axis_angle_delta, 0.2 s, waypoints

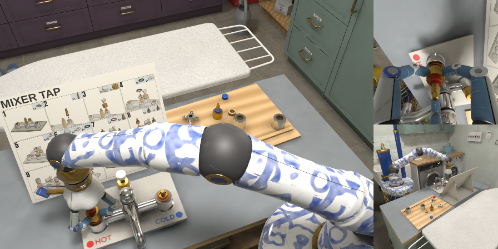R 368 518 66, 0 0 -100, 69 -72 0, 27, tips 0 -22 132, 19 11 132, -18 10 132. Base. Camera -121 432 853, 64 -22 -73, -35 -94 -3

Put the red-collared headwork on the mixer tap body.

position: 0.0 0.0 0.0; rotation: 0.00 0.00 -1.00 25.5; gripper: 1.3; thumb: 0.0 1.2 -0.7; index: -1.7 -0.8 -1.1; middle: 1.6 -1.1 -1.2
base: 0.0 0.0 0.0
